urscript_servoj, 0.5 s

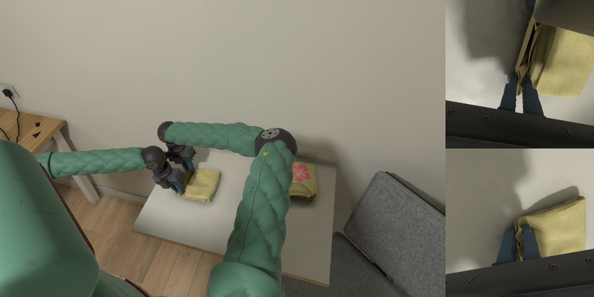R joints 85 -3 -112 76 87 -87 -105, 732 197 18, -2 -34 -94, 10 -94 34, 12. L joints 47 56 -70 121 66 -68 66, 619 188 17, 9 -33 -94, 10 -94 34, 11. Torso joints 707. Base. Camera 47 -284 1017, 62 29 -73, 39 -92 -4
servoj([1.4753, -0.0463, -1.9541, 1.3185, 1.5177, -1.5218, -1.8387]) # right
rq_move(228) # right
servoj([0.8284, 0.9789, -1.2286, 2.1039, 1.1586, -1.1817, 1.1603]) # left
rq_move(229) # left
set_torso([0.707])
set_base([0.000, 0.000, 0.0000])

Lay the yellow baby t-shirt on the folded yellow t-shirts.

servoj([1.4736, -0.0404, -1.9539, 1.3225, 1.5161, -1.5181, -1.8404]) # right
rq_move(238) # right
servoj([0.8267, 0.9751, -1.2283, 2.1027, 1.1621, -1.1782, 1.1531]) # left
rq_move(239) # left
set_base([0.000, 0.000, 0.0008])
